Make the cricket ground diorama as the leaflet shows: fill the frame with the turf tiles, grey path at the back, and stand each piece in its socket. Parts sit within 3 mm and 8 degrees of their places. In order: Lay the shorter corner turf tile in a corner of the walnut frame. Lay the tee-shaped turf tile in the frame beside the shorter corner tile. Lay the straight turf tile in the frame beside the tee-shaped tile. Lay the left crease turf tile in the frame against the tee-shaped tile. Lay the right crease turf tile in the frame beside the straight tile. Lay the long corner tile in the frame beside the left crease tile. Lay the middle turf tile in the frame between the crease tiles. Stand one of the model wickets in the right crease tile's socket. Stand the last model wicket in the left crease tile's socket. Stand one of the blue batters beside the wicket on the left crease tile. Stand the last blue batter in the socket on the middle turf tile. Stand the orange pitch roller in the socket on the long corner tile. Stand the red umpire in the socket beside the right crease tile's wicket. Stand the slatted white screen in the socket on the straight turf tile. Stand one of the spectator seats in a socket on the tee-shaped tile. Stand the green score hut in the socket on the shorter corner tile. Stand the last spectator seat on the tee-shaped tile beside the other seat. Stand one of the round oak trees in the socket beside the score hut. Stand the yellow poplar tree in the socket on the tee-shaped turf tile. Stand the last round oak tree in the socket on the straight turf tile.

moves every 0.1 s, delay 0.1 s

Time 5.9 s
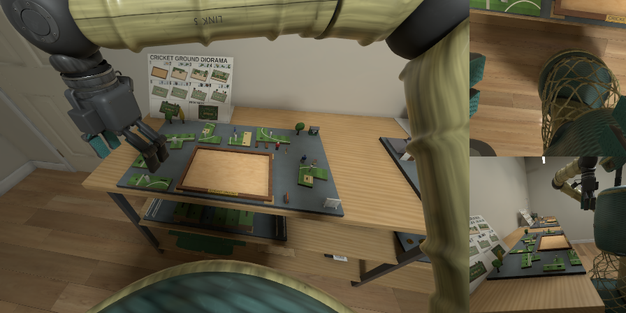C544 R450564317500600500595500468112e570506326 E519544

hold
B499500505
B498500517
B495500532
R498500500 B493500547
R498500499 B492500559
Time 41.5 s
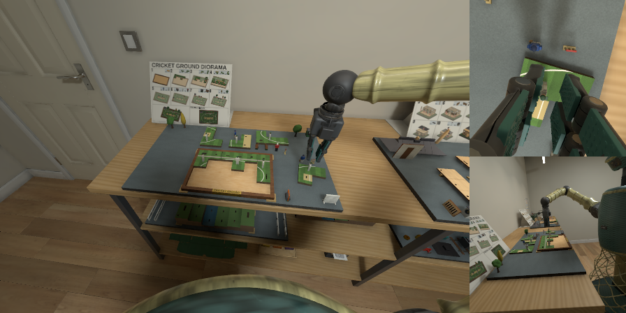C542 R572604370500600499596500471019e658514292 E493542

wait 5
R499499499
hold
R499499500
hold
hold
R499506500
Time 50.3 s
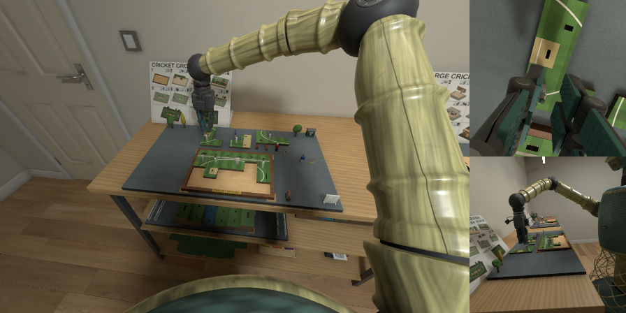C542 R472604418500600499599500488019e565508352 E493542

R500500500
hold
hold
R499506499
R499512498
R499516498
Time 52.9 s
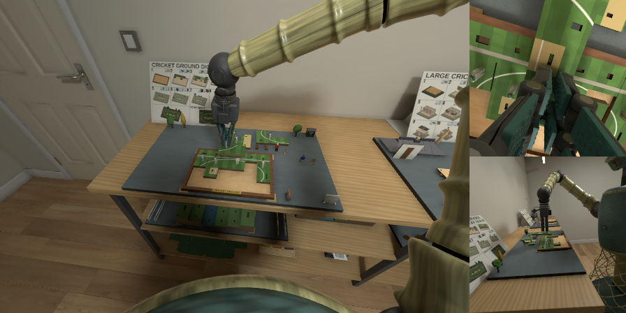C542 R499593375500600507599500487006e598486326 E493542

R533495450501500499500e537489466
R529502455501500499500e531493472
R525511462e523497479
R516521474500500499500e511500492
R509528484e501503503
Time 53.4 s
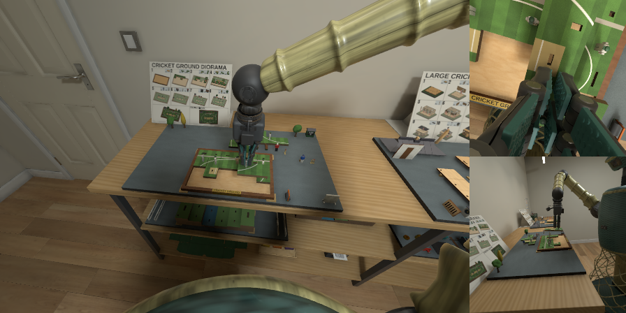C542 R513595355501600509599500488006e612483313 E493542

R504526493e496504508
R501519497e495503508
R500513499e496502507
R500508500
R500504501
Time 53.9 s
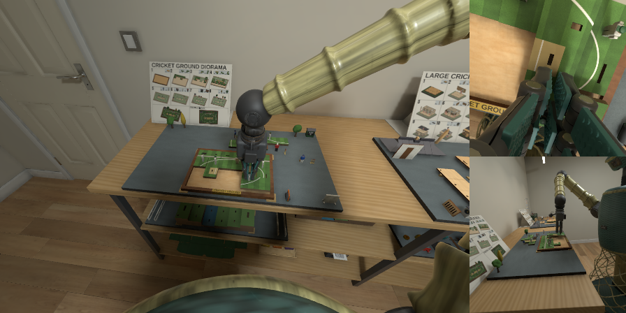C542 R514606352502600509599499488006e610485316 E493542

hold
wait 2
R500501500
R500502500
R500503501
R501504501
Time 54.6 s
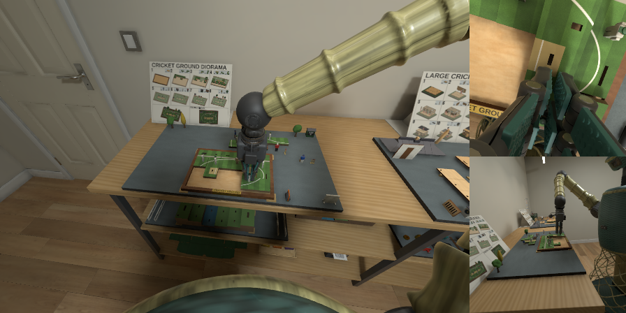C542 R514607352502600509599500488006e610485317 E493542

R501504500
R501503498
R502501497
R502501498499500500500
R502502499497500500500
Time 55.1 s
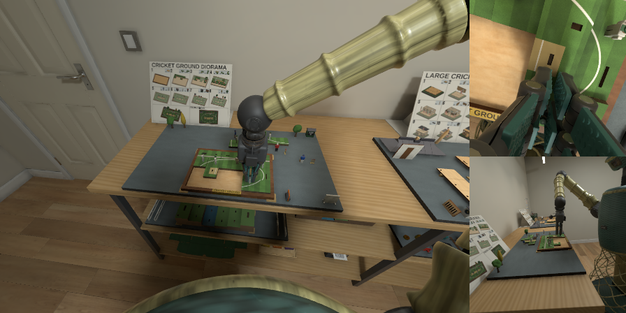C542 R515609352502600509599500488006e610485317 E493542

R501503501495500501500
R500504502494500501500
R500504502495500500500
R500504501
R500504500499500500500
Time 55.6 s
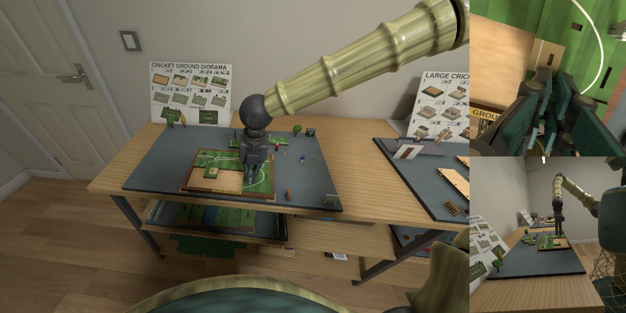C542 R516611352501600500599500488006e612489321 E493542

R500503500
hold
hold
R500500500
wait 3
R499500500500500500514
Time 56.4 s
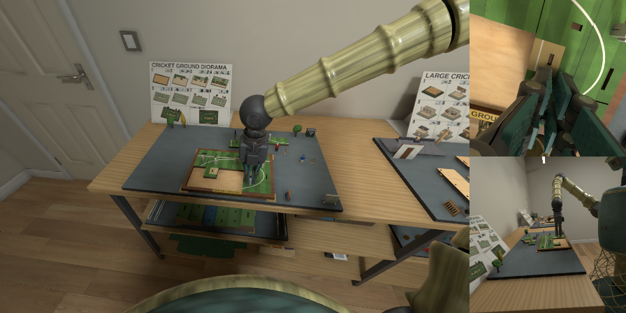C542 R516612352500600500599500488006e612490321 E493542

R499500500500500500510
hold
hold
R500497500
R500491500
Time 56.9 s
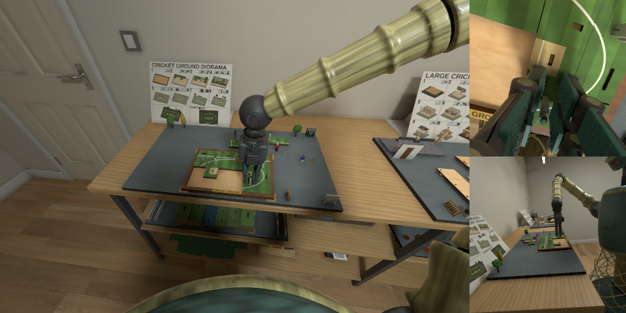C542 R516611352500600500599500488016e612490321 E493542

R501483501
R502474504e511497489
R505473513500500500503e513500491
R510483527e511506498
R514494540e509512505
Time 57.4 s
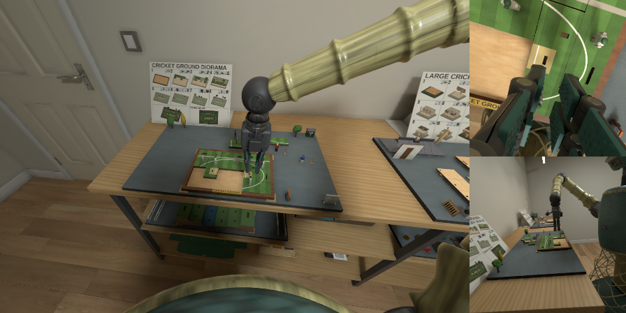C542 R517601357500600500599500488019e616489317 E493542

R519499551e508515510
R522500557500499500500e506516512
R523499559e504516514
R524499561501499499500e502517515
R524500562e499516516
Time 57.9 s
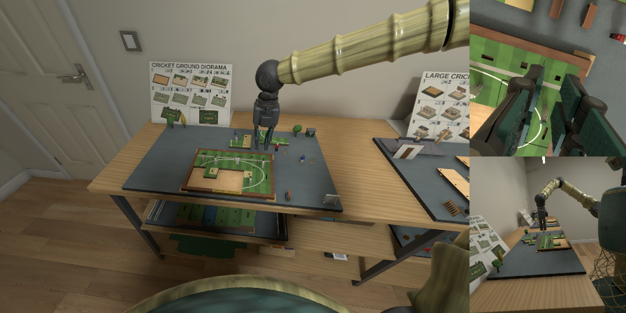C542 R530600389500600499599500489019e621498323 E493542

R525501560e497516516
R523500556e496515516
R519501547501499500500
R513505534
R508509521
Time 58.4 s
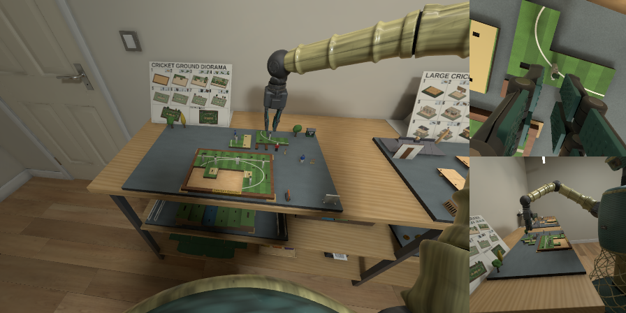C542 R541601416500600499600500490019e619506332 E493542

R503510510
R500508503
R499504500
hold
hold
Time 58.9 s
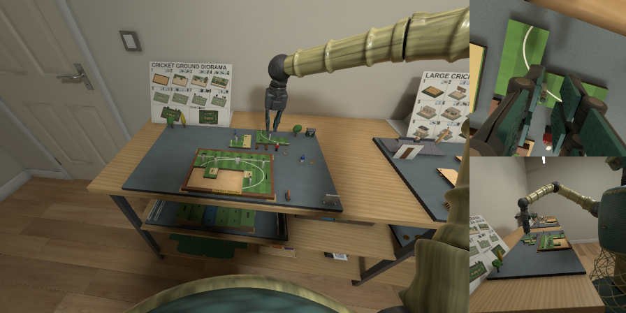C542 R542604418500600499600500490019e618508333 E493542

R498506500
R498513500e500506505
R499517500e501508505
R500516499e500506504
R499513498e499505504
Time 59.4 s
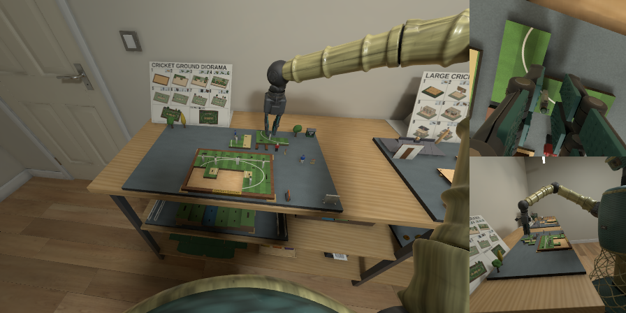C542 R542610418500600500600500490019e617510335 E493542

R499508499500500500481e500504503
R500504500
R500501500
hold
R499499500
R500493500
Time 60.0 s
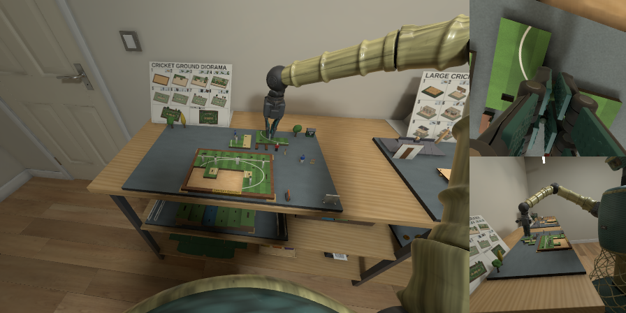C542 R541613418500600499600500490006e617511336 E493542

R499485499
R496474496
R490467492e499486490
R480469482501500499500e496483490
R469477473e491481491
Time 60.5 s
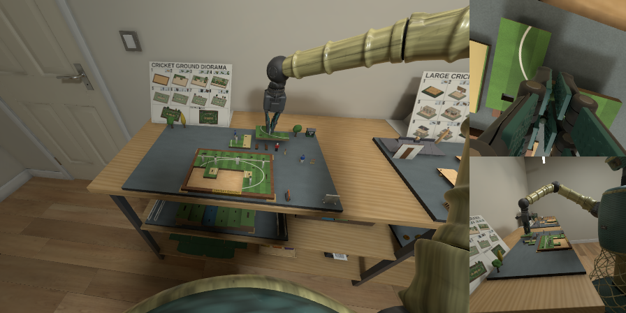C542 R539601416500600500599500490006e617505332 E493542

R462486465501501500500e487480492
R459493461501501500500e485481493
R458496459502500500500e482481495
R457497458502500500500e480482496
R456495458e476481496
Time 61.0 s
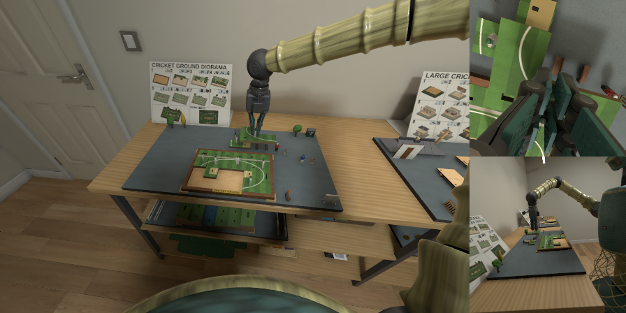C542 R518596396501600504599499489006e607494328 E493542

R455494458501501500500e473481496
R456493458
R457494457501500501500
R457494457502500501500e469480493
R458496458e467483494
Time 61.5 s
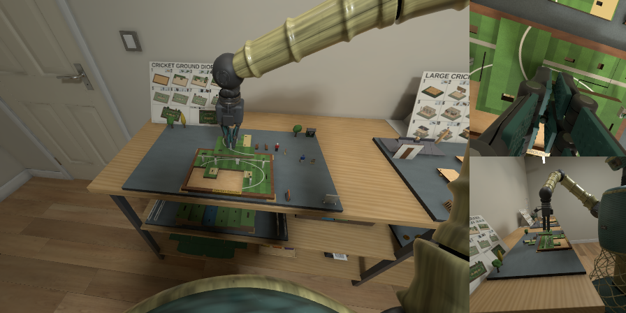C542 R497593375502600507599499488006e594485325 E493542

R461503462501501500500e466486496
R467510469e467491499
R477520479e472497505
R485526488500500501500e477502509
R493525495e485505509
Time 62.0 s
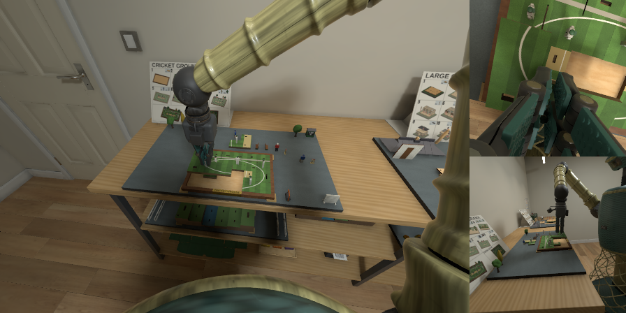C542 R478599357502600509599499487006e574478326 E493542

R497519497e490504507
R499512499e494503505
R500508500e496502503
R500505500e498502501
Re499501500
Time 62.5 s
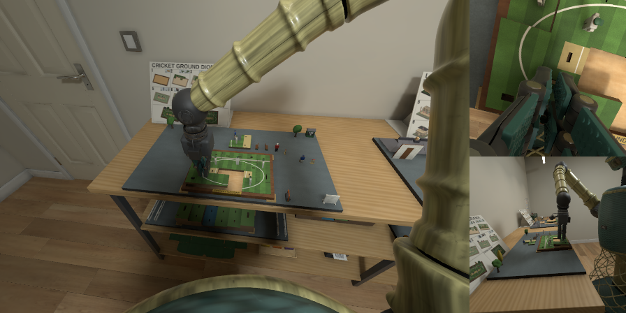C542 R476607355501600509599500487006e571480328 E493542

hold
hold
hold
R500502500
R500504499
R500505499
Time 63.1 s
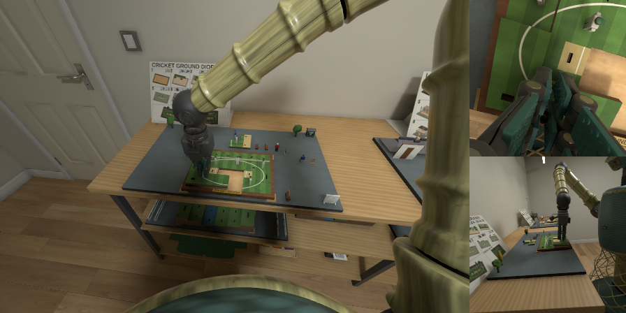C542 R476607355501600509599500487006e570480328 E493542

R499504498
R498502498
R497500498
R498501499497500500500
R499503501494500501500
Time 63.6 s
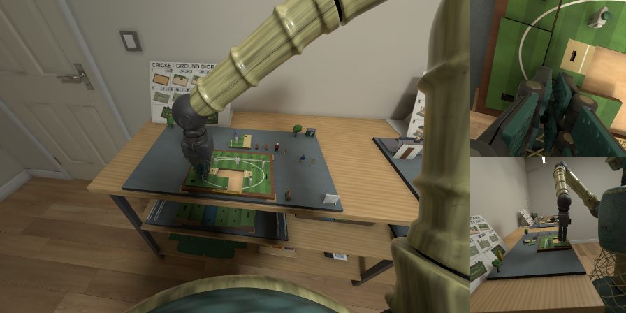C542 R476609355502600509599500487006e569480328 E493542

R500504502494500501500
R500505502495500501500
R499503500
R499503500498500500500e503507506
Re503505504
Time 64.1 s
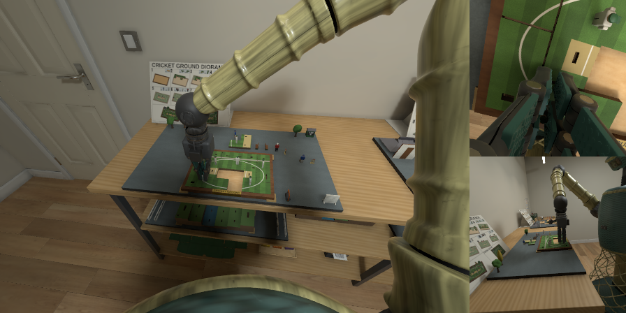C542 R476611355501600500599499488006e572486334 E493542

hold
hold
R499500500
hold
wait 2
R500500500500500500514
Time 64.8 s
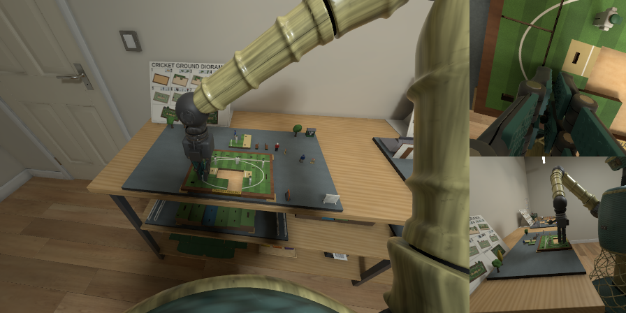C542 R476611355501600499599499488006e572486334 E493542

R500500500500500500510
hold
hold
R500497500
R500492500
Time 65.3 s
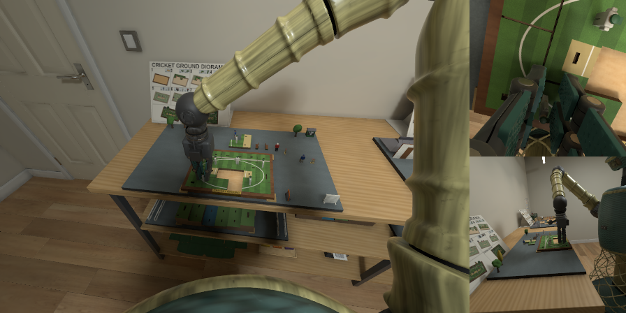C542 R476611355501600499599499488016e573486334 E493542

R500484501
R501476502e511494492
R505474508501500500503e515496493
R511482520
R516492534
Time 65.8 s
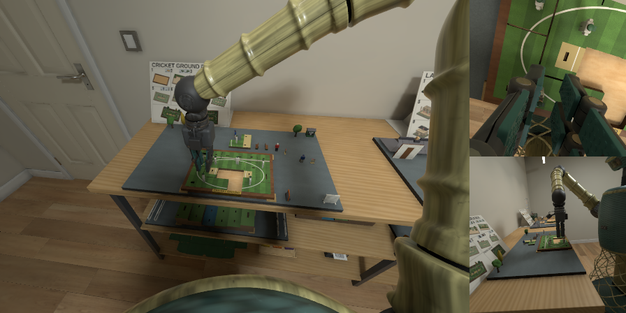C542 R477601358501600500599500488019e577484331 E493542

R522498546e520516509
R526499553e522519512
R529500556e520519512
R527499555e516517510
R526499553500500500500e512517510
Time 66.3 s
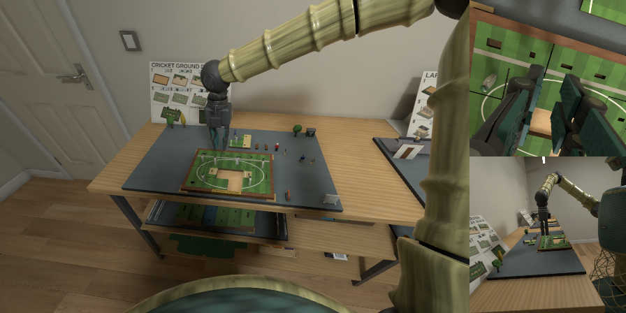C542 R492599388500600499599500488019e589494337 E493542

R525498551e509516510
R523499548e506515510
R519502541e504513509
R514507529e502511508
R509511516e500508506
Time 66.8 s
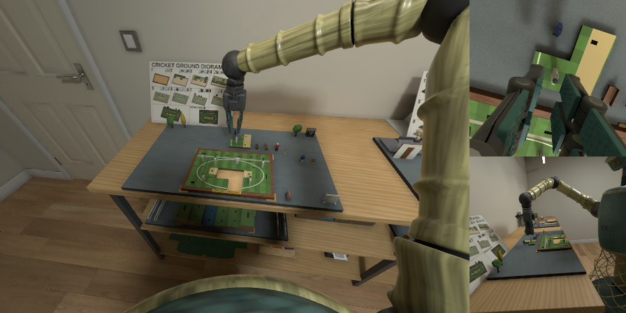C542 R504600411500600499599500488019e593502342 E493542

R503511506e499505504
R500507501e499502502
R499503500e499501501
hold
hold
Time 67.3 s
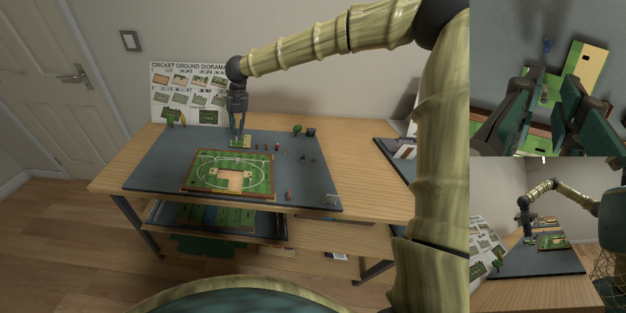C542 R505604413500600499599500488019e593504343 E493542

hold
R499506499
R499513500
R499517500
R500516500
R500513499e500506504
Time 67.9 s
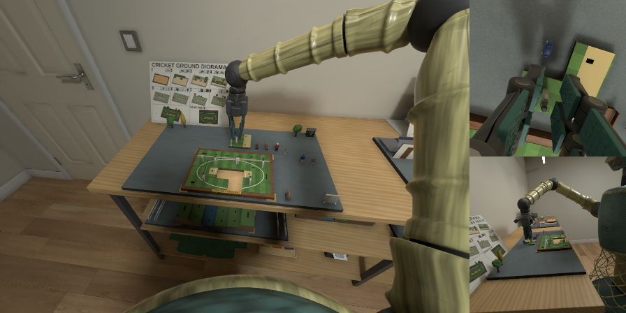C542 R504608413500600499599500488019e592505344 E493542

R500509499500500500481e501505503
Re501502501
R500501500
hold
R500499500
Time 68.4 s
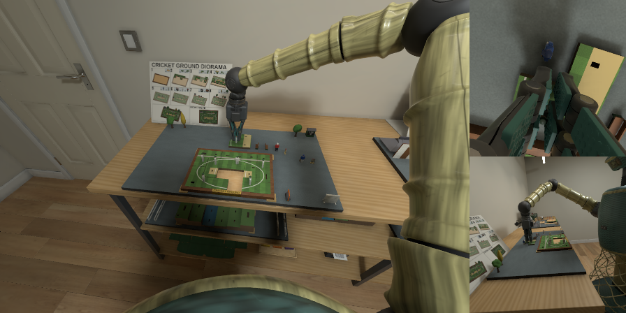C542 R504613412500600499599500488006e592507346 E493542

R500493500
R500485498
R499474493501497500500e506490491
R498466487501492500500e511488487
R497469475501482501500e516488485
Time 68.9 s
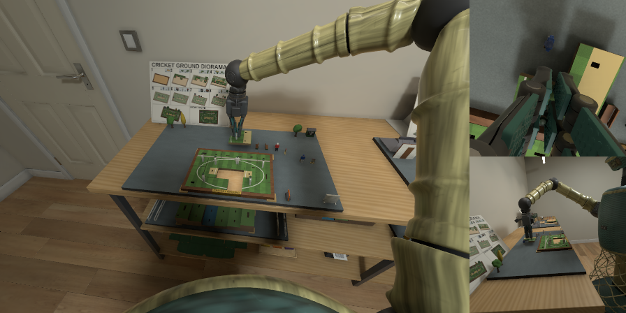C542 R504605411500600501600500491006e593504343 E493542

R496477462502473501500e522491484
R494485451503465501500e526495485
R493490443503460501500e527498485
R493492440504457500500e526500486
R494492440504456500500e525502487
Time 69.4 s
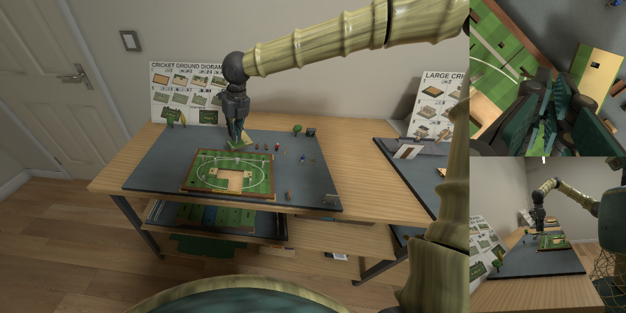C542 R501594383496600507583499556006e608500333 E493542

R494492440504456499500e522502489
R494494441504458499500e518502491
R494500448504463499500e513503495
R496508458504470499500e508505498
R498520471502479499500e503508504
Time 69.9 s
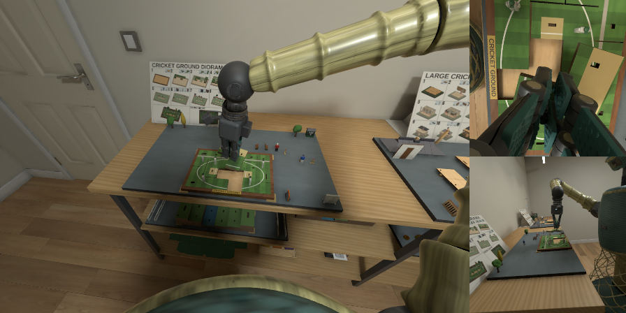C542 R498594355492599512525490596006e616501329 E493542

R499527482501487499500e499510509
R500526491500493499500
R500520496
R499512499
R499508500
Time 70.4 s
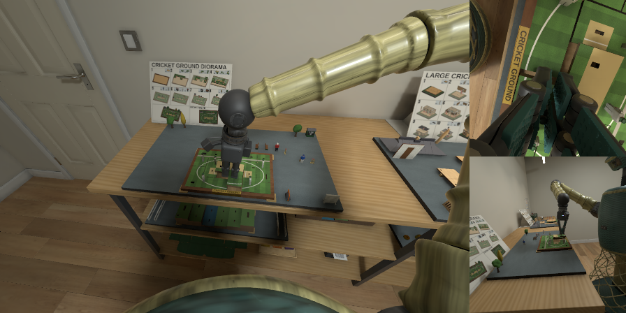C542 R498605350492599511513490599006e615504332 E493542

R499505500
hold
hold
R500499500
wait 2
R500501500
R500502500501500500500
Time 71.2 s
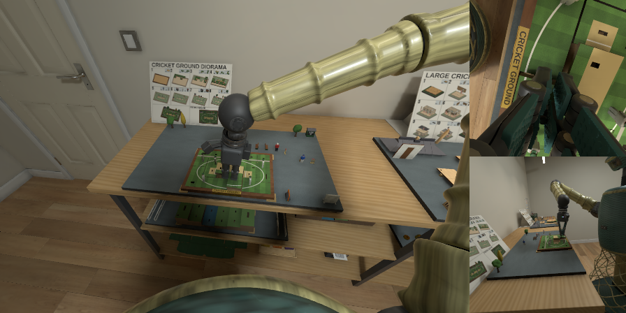C542 R498606350491599512513490599006e614504333 E493542

R500503501
R500503500
R501503499
R502502498499500500500
R501502499498500499500
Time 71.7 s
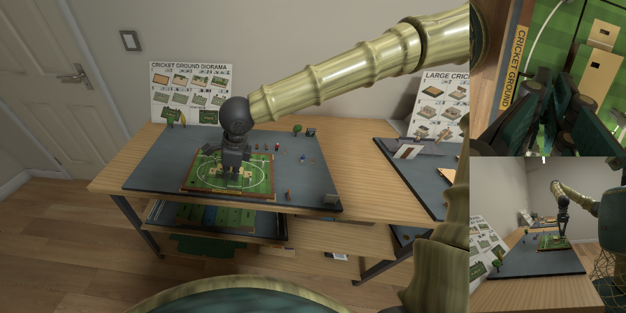C542 R499608350491599512513489599006e614505333 E493542

R499503501496500497500
R498503502495500495500e490504510
R498504503494500495500
R498504503495500496500
R498504502496500497500
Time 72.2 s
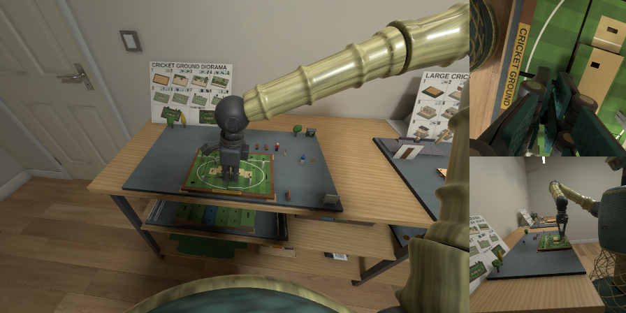C542 R498610351498600504512497599006e610507338 E493542

R498503501498500498500
R499503500
R499502500
hold
hold
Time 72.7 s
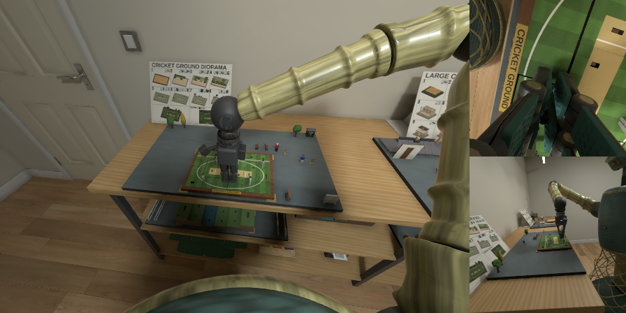C542 R497611351500600501512499599006e607507339 E493542

hold
R500501500500500500514
R500501500500500500510
hold
hold
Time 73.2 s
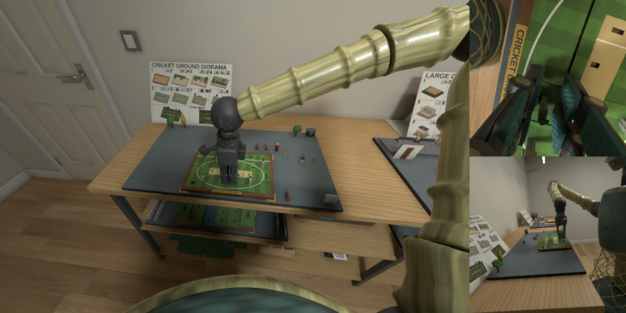C542 R498612351500600500512500599016e608507339 E493542

R500495499
R500488500
R501480501
R503473502500502500500e509493489
R509475508500508500503
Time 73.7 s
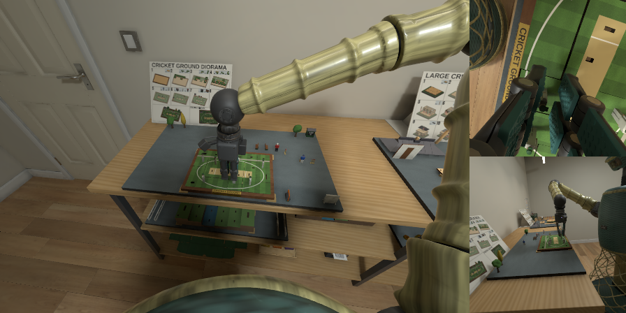C542 R498606351500600501513499599016e609505337 E493542

R518486517500515500500
R529496527499523500500
R539501534499531500495e528505485
R546502538500536500500e530507484
R548503539501537499500e528507484
